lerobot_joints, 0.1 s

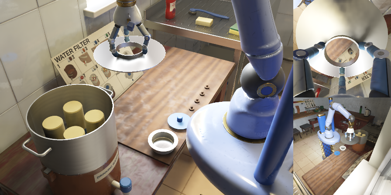R joints -38 15 -29 97 8 69 -16, 479 99 351, 0 0 -100, 92 39 0, 90, tips 0 -55 147, 46 27 147, -44 26 147. Torso joints 585. Base. Camera -148 672 805, 54 -57 -62, -73 -68 -1
{"j1.pos": -37.9, "j2.pos": 15.2, "j3.pos": -29.5, "j4.pos": 97.5, "j5.pos": 7.7, "j6.pos": 69.3, "j7.pos": -16.4, "grip.pos": 64, "thumb_x.pos": 0.0, "thumb_y.pos": -55.2, "thumb_z.pos": 146.7, "index_x.pos": 46.1, "index_y.pos": 26.6, "index_z.pos": 146.6, "middle_x.pos": -44.4, "middle_y.pos": 25.8, "middle_z.pos": 146.5, "t1.pos": 585.2, "forward.pos": 0.0, "left.pos": 0.0, "turn_left.pos": 0.0}

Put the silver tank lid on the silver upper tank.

{"j1.pos": -41.0, "j2.pos": 15.1, "j3.pos": -27.7, "j4.pos": 96.0, "j5.pos": 7.1, "j6.pos": 70.7, "j7.pos": -11.9, "grip.pos": 53, "thumb_x.pos": 0.0, "thumb_y.pos": -34.5, "thumb_z.pos": 144.6, "index_x.pos": 19.9, "index_y.pos": 11.6, "index_z.pos": 141.6, "middle_x.pos": -17.8, "middle_y.pos": 11.5, "middle_z.pos": 140.6, "t1.pos": 585.3, "forward.pos": 0.0, "left.pos": 0.1, "turn_left.pos": 0.0}
